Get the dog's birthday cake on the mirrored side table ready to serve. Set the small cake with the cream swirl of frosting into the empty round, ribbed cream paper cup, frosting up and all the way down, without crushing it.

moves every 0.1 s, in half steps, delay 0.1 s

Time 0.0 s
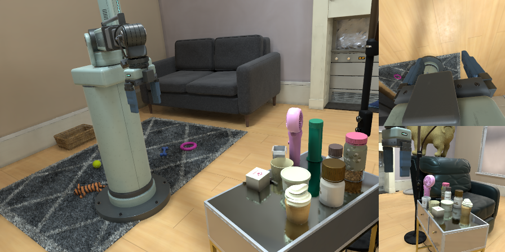C521 R459563476500600500440500420094e449506499

hold
R503502499
R505502496500498500500
R512504491499496497500
R518508487499494497500
R526512482500492496500
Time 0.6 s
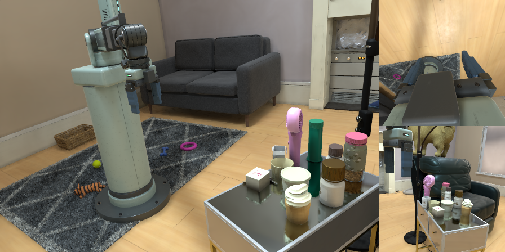C521 R460563475501600500441500419094e450506498

R532514475500490496500
R537516470499488493500
R541518468499488493500
R545522463498486492500
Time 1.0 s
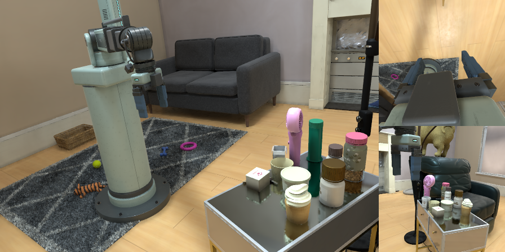C521 R467566470504600500447502415094e454509493

R551524457498484492500
R555524455499482490500
R560526453500482488500
R562528454500480488500
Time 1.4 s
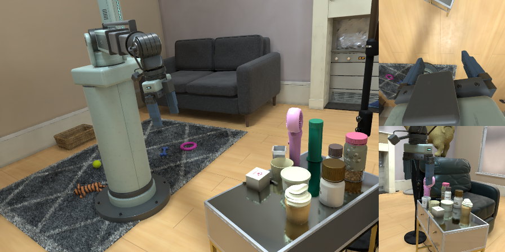C521 R477571462510599500457504410094e461514484

R566530452499478490500
R567530450497478489500
R568530446498478487500
R570532443499478486500
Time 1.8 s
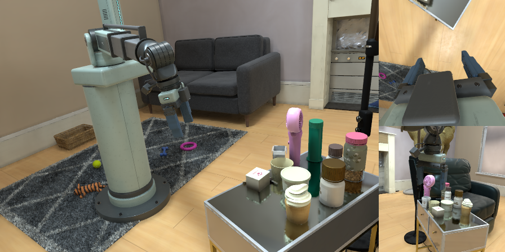C521 R491577452518598501472506404094e469520473

R571532441498478487500
R573532442498478487500
R573534442498478487500
R571534446498478487500
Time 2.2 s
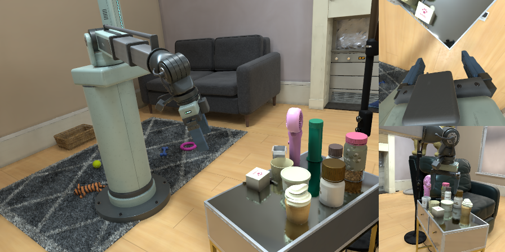C521 R508585438528596504491507401094e482529456

R571536450500478488500
R572534448500478488500
R568532448498478487500
R565530449498480487500
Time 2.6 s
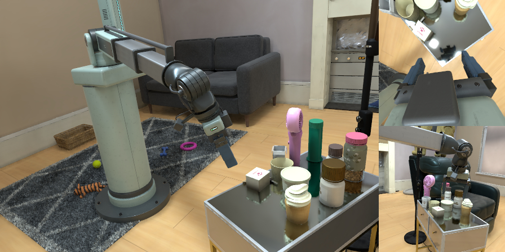C521 R523592427535593509508506400094e492537442

R561530452500480488500
R558528452499480490500
R555524455499482490500
R551522457499484490500
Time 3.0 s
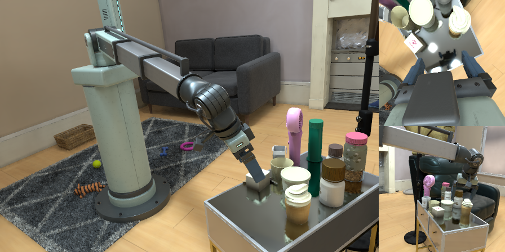C521 R536599416540591513523504403094e502544429

R546520462498486492500
R542518469499488493500
R538518473499488493500
R531516476498490495500
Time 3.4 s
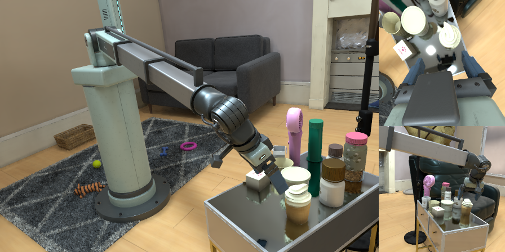C521 R545603408544588517533502406094e509549419

R525512480498492495500
R519508486499494497500
R513506489501496498500
R507502495501498498500
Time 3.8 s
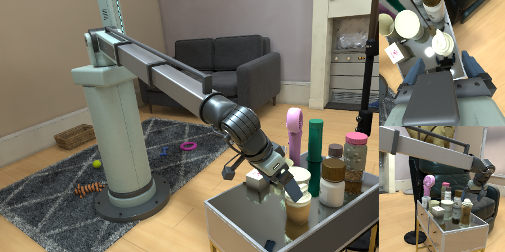C521 R550605405546587519538500408094e512551415

hold
hold
R502500501
R503502502
R505506503
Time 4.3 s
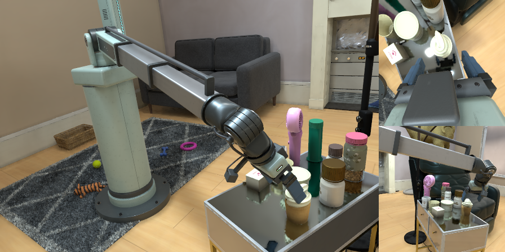C521 R551606404546587520539500408094e512552414

R509512505
R513516505
R517520507
R518524508
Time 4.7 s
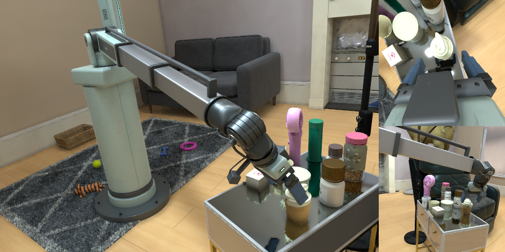C521 R553608405546587520539500408094e514554415

R518528508
R519528506
R519528506
R518526508
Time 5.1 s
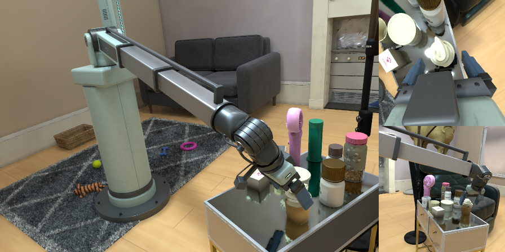C521 R557614407546587520539500408094e519560417

R517524507
R513518505
R510514503
R507508504
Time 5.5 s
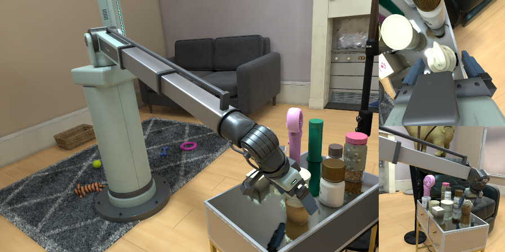C521 R560618408546587520539500408094e521563418

R503504502
hold
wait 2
R502500501500500500497
hold
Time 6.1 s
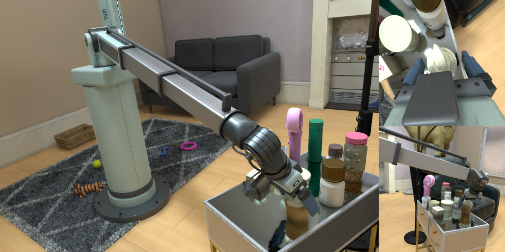C521 R561619408546587520539500408094e522564418

hold
R500502500500500500496
hold
R500500500500500500497
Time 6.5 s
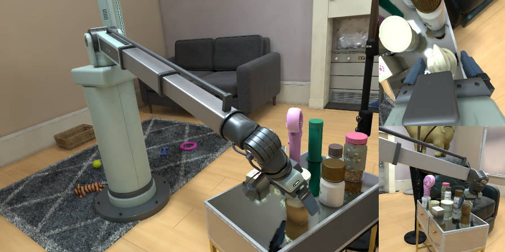C521 R562620409546587520539500408090e522565418

hold
R500500500500500500497
hold
R500500500500500500497
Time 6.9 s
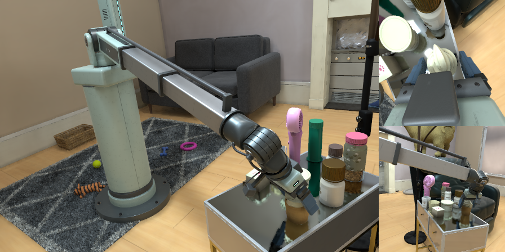C521 R562620409546587520539500408084e522565418

hold
R500500500500500500497
hold
R500500500500500500497
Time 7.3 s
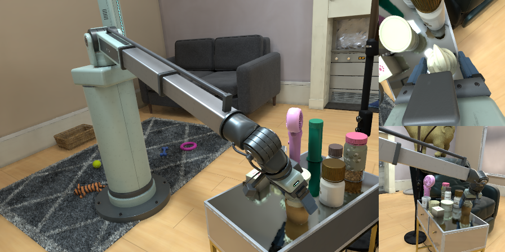C521 R562620409546587520539500408078e522565418

hold
R500500500500500500497
hold
R500500500500500500497
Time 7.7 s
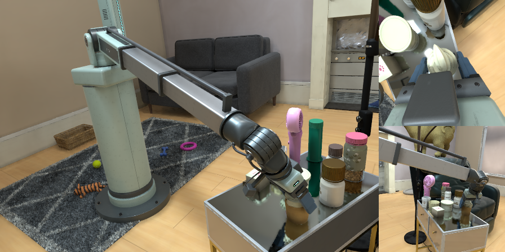C521 R562620409546587520539500408072e522565418

hold
R500500500500500500497
hold
R500500500500500500497
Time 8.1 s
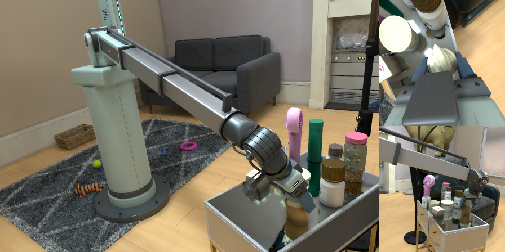C521 R562620409546587520539500408066e522565418

hold
R500500500500500500497
hold
R500500500500500500497
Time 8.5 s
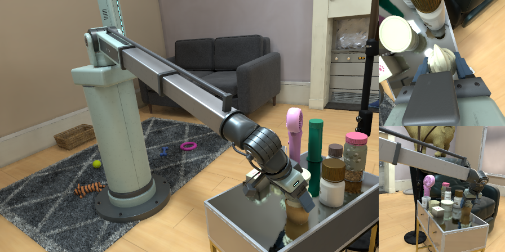C521 R562620409546587520539500408060e522565418

hold
R500500500500500500497
hold
R500500500500500500497
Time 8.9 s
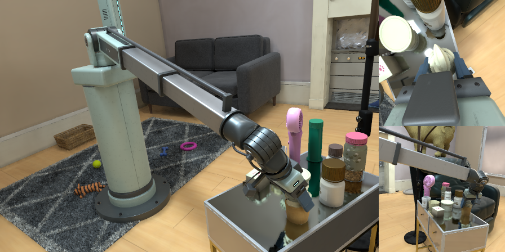C521 R562620409546587520539500408056e522565418

hold
hold
hold
R500500500500500500504
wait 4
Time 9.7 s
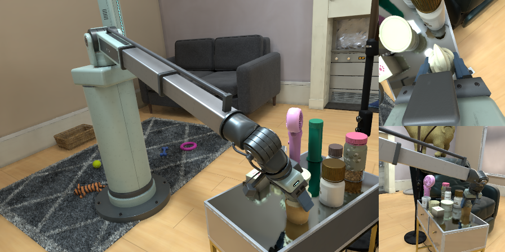C521 R562620409546587520539500408057e522565418

R500500500500500500497
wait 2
R500498500500500500509
R500496500
R500492500
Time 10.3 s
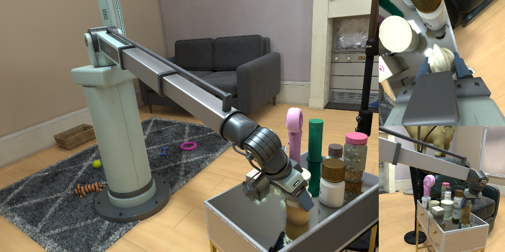C521 R562619409546587520539500408055e522564418

R500490500
R499488502
R499486502
R500488500
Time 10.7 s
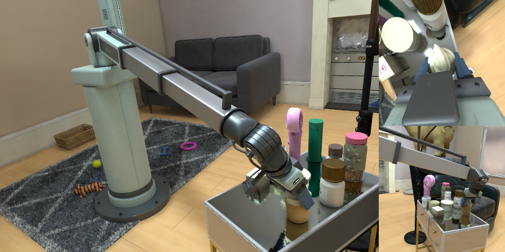C521 R561617409546587520539500408057e522562418

R500492500
R500496500
hold
hold
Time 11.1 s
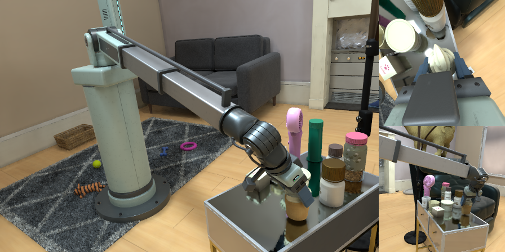C521 R561616409546587520539500408057e522561418

R501496498
R501494498
R501490498
R500486500
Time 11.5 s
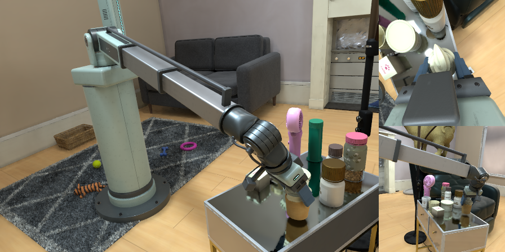C521 R562615409546587520539500408057e522561418

R500480500
R500478500
R499476502
R498474503
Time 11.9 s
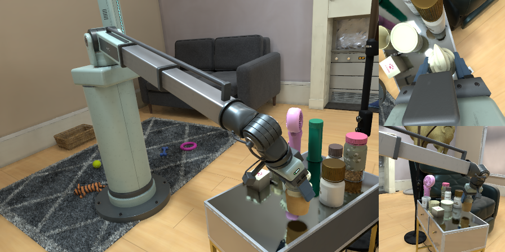C521 R562610409546587520539500408057e522556418

R500472504500498500500
R502470508500496500500
R502472513500494500500
R501472514500492500500
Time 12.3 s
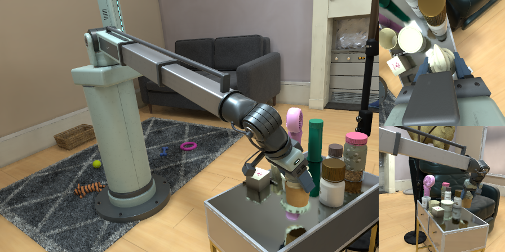C521 R562605410546587520541500409057e522552419

R502474517500490500500
R502476522500490500500
R502480526500490500500
R502480529500488500500
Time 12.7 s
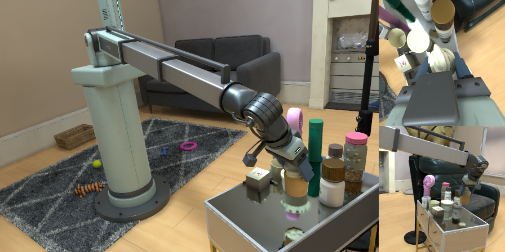C521 R562599415544587524548500412057e524546422

R503484531500486500500
R503490531500486500500
R502496533500486500500
R503498536500484500500
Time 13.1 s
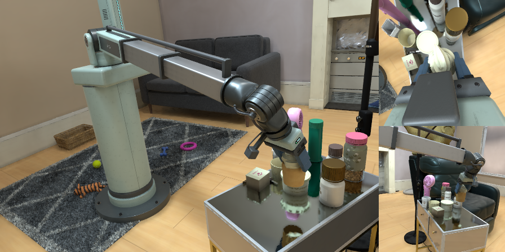C521 R563597422541587528556500417057e525544426

R504498539500482500500
R503498536500482500500
R503500536500482500500
R503500536500482500500
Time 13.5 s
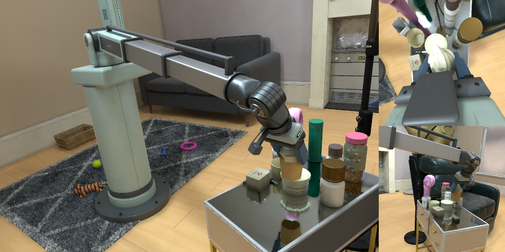C521 R563597429537587533567500426057e528544431

R504500539500482500500
R503500540500482500500
R503500540502482501500
R502500538500482500500
